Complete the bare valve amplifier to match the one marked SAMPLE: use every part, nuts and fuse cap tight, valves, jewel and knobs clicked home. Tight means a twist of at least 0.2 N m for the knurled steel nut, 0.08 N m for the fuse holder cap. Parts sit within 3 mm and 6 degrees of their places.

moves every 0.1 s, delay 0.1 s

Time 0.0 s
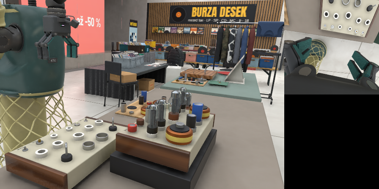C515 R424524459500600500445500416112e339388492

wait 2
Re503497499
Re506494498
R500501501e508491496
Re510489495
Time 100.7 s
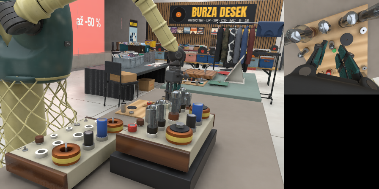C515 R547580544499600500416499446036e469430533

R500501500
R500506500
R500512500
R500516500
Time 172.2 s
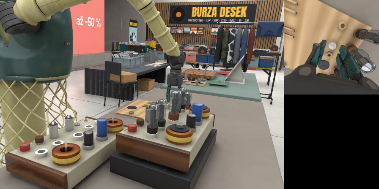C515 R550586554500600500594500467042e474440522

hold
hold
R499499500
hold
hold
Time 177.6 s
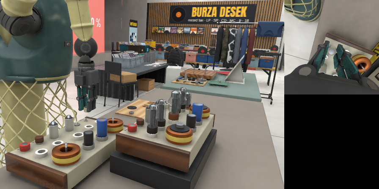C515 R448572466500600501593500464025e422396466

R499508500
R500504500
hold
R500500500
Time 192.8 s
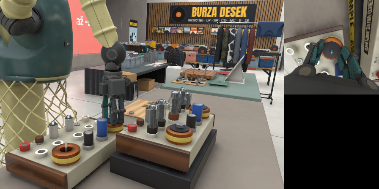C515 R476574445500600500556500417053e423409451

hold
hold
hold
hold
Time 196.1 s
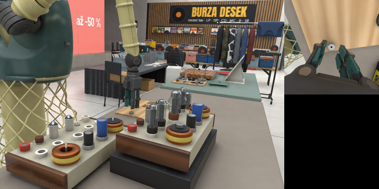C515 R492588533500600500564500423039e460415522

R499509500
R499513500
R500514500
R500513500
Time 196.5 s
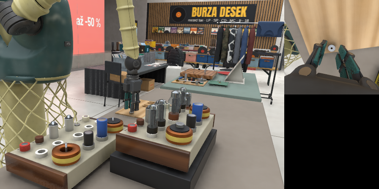C515 R492592532500600500563500423039e462417523

R500511500
R500507501
R500504501
hold
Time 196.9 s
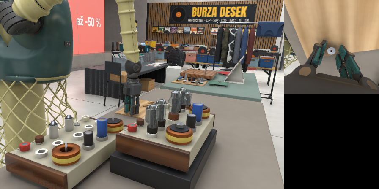C515 R492596533500600500564500423039e465421524

hold
R499500500500499500461
hold
R500500500500500500500
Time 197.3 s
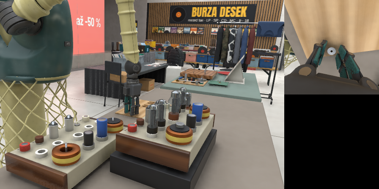C515 R491597533500600500564500423032e465422524

hold
hold
hold
R500493500
R499486499
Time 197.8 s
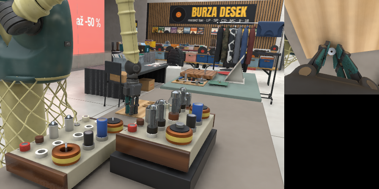C515 R492597533500600500564500423021e465422524

R499478495500499500500
R498473490500497500500
R497469481500494500500
R495468471500491500500
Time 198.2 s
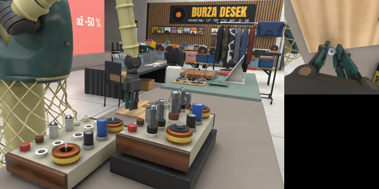C515 R491588530500600500565500424021e460415521

R494471460500489501500e477478450
R492477453500487501500e477484444
R492481449500485500500e475488443
R493483448500485500500
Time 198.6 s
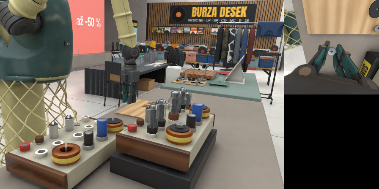C515 R488576514500600500577500436021e450405502

R493483448499485500500
R492483448499485500500
R492483447499484501500
R492484447500485501500
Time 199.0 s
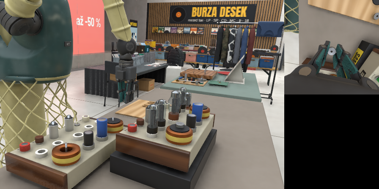C515 R484569492500600500589500455021e436401478

R493484448500485500500
R493483449499485500500
R494484451499486500500
R494487455499487500500
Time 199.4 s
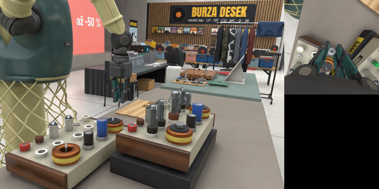C515 R480562469500600500597500477021e418402455

R495493460499488500500
R495500464499489500500
R496509471500492500500
R498514479500494500500e495516482
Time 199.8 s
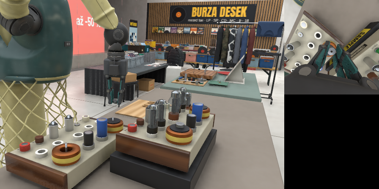C515 R477559451500600500600500495021e404406440

R499517487499496500500e503514489
R500515494499498500500e507510496
R500511499e507506500
R500506501e505503501
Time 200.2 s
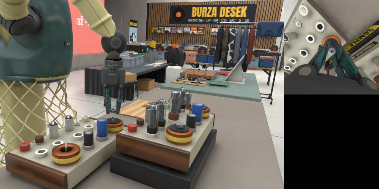C515 R477566444500600500600500502021e404412435

R499503501e503501501
hold
R500500501
hold
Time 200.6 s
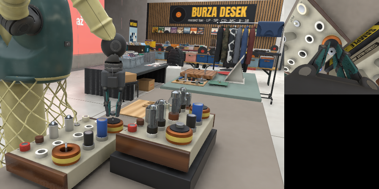C515 R476567444500600500600500502021e405413435

hold
hold
hold
R500499501
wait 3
R499502501
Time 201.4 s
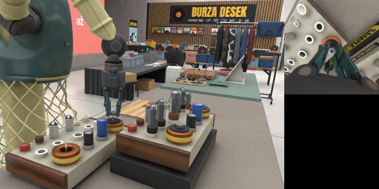C515 R476567445500600500600500502021e406413435

R499505501
R499506501
R500505501
R500503501
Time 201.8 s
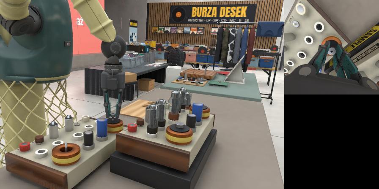C515 R476569445500600500600500502021e407414435

hold
R500500500
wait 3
R500503501
R500506501500504500500
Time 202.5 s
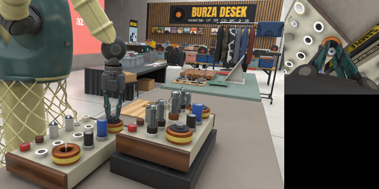C515 R476570445500600500600500502021e407414435

R500505501500523500500
R500501501500543500500
R500501501500553500500
R500501501500555500500
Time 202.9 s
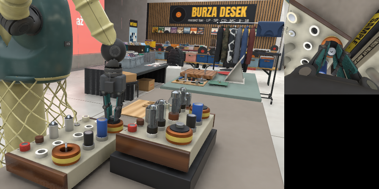C515 R476572445500600500595500469021e413412440

R500501501500556500500
R500501501500555500500
R500501501500556500500
R499501501500556501500
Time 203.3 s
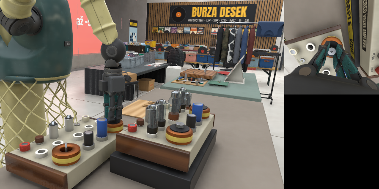C515 R476572445500600500543500410021e422407453

R499501501500556501500
R499501501500556500500
R500501502500555500500
R500501502500556501500
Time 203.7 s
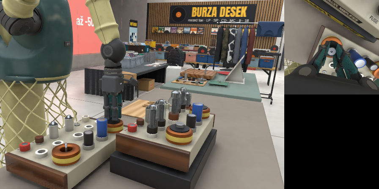C515 R476572445501600500463500407021e431404465

R500501502500555501500
R500501502500555500500
R499501502500555500500e516502524
R500501502500555500500
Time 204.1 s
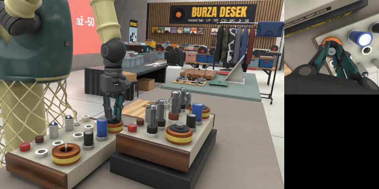C515 R476572445500600500407500464021e438404477

R500501502500555500500
R500500502500555500500
R500500502500556500500
R500500502500555500500
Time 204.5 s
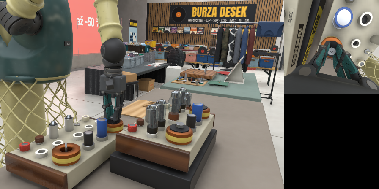C515 R476572445500600500410500544021e446406488

R500500502500556500500
R500500502500555500500
R499500502500555500500
R499500502500555500500
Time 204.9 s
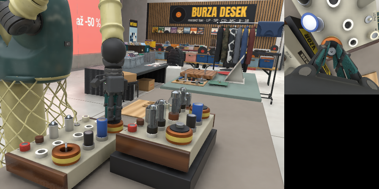C515 R476572445500600500471500596021e454410502

R500500501500554500500
R500500501500551500500
R500500502500532500500
R500500501500512500500
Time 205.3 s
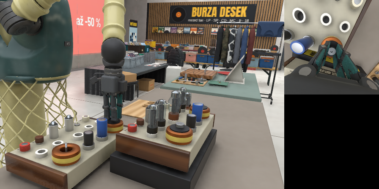C515 R476572445500600500548500587021e462418516

hold
hold
hold
hold
R500500501500499500515
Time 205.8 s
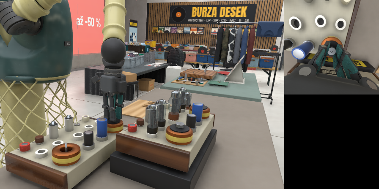C515 R476572445500600500558500582021e463419518

hold
R500500501
hold
R499500500500488500500
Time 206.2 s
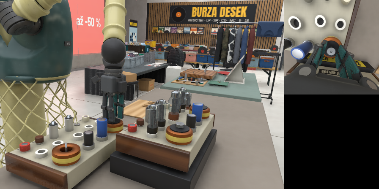C515 R476572445500600500557500582036e463419518

R499500500500466500500
R500499500500451500500
R500499500500446500500
R500499500500445500500
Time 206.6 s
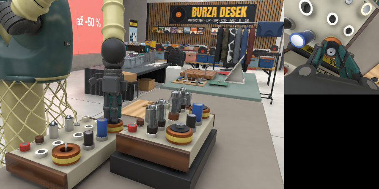C515 R476572445500600500508500600036e459415510

R500500501500445500500
R500500501500445500500
R500500500500445500500
R500499500500446501500
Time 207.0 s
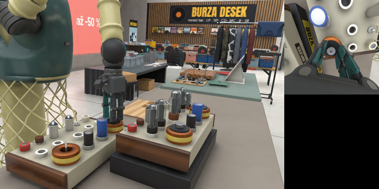C515 R476572445500600499432501573036e451408496

R500499500500446501500
R500500501500446500500
R500500500501445500500
R499499500501446500500
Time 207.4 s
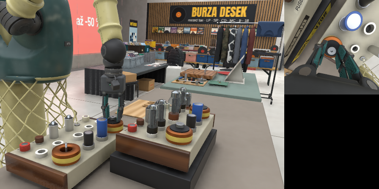C515 R476572445500600499400500499036e443405483

R500499500500446500500
R500499501500445500500
R500499501500446500500
R500500500500446500500
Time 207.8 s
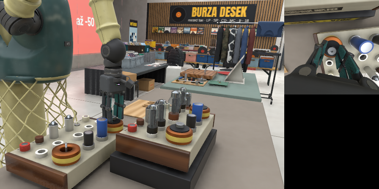C515 R476572445500600500432500427036e436404472

R500501500500445500500
R500500501500446500500
R500499501500446500500
R500499501500446500500
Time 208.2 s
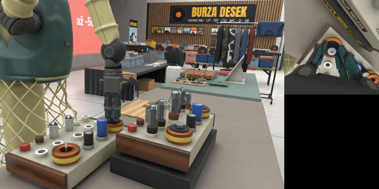C515 R476572445500600500508500400036e428405461

R500500500500446500500
R500500500500446500500e477511468
R500500500500446500500
R499500500500446500500
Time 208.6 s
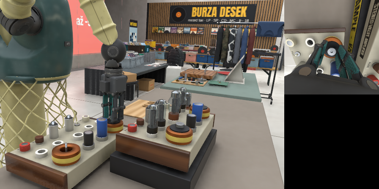C515 R476572445500600500578500438036e419408449

R499500501500446500500
R500500501500457500500
R500500500500480500500
R500499501500495500500
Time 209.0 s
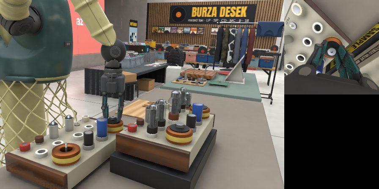C515 R476572445500600500600500501036e410414436

hold
R500499501
hold
R500499500
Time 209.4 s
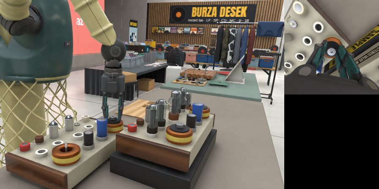C515 R476572445500600500600500502036e409415436

R501498500500501500464
hold
R500499501500500500500
R500500501
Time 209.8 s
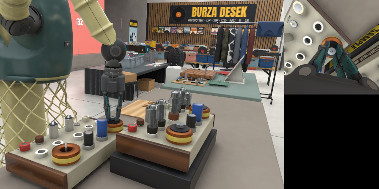C515 R476571445500600500600500502022e409415436

R500500501500512500500
R500500501500534500500e513490517
R500500501500550500500
R500500501500555500500
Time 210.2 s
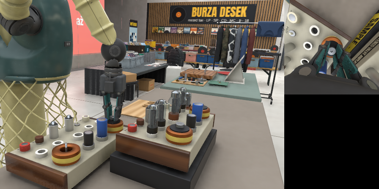C515 R476571445500600500595500469022e411413439

R500500501499554500500
R500500501499554500500
R500500501500554500500
R500500501500555500500
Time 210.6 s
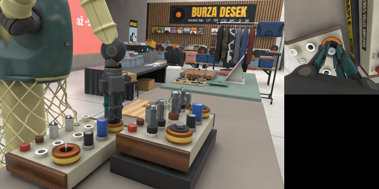C515 R476571445500600500543500410021e421407452

R500500501500555501500
R500500501500554501500
R500500501500554500500
R500500501500555500500
